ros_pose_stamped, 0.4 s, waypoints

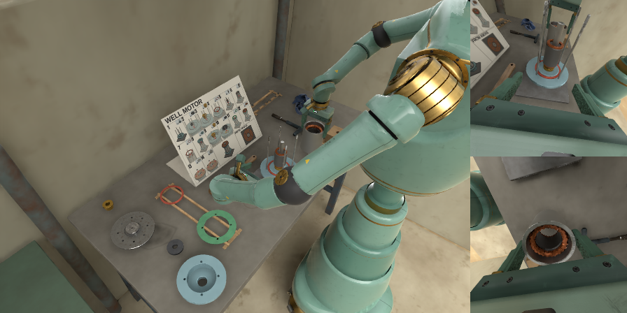R 352 -142 127, 0 0 -100, 100 -4 0, 89. L 389 198 133, -6 -91 -40, -100 7 0, 100. Base. Camera 2 835 952, 44 -56 -70, -79 -61 -1
right_pose: {position: {x: 0.3519, y: -0.1418, z: 0.1274}, orientation: {x: -0.720, y: -0.694, z: 0.001, w: 0.002}}
right_gripper: {position: 0.0890}
left_pose: {position: {x: 0.3895, y: 0.1978, z: 0.1333}, orientation: {x: 0.573, y: -0.611, z: 0.373, w: 0.399}}
left_gripper: {position: 0.0997}
base: {forward: 0.0000, left: 0.0000, turn_left: 0.000}

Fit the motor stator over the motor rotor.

right_pose: {position: {x: 0.3529, y: -0.1391, z: 0.1481}, orientation: {x: -0.720, y: -0.694, z: 0.000, w: 0.001}}
right_gripper: {position: 0.0790}
left_pose: {position: {x: 0.3885, y: 0.1982, z: 0.1334}, orientation: {x: 0.573, y: -0.611, z: 0.373, w: 0.399}}
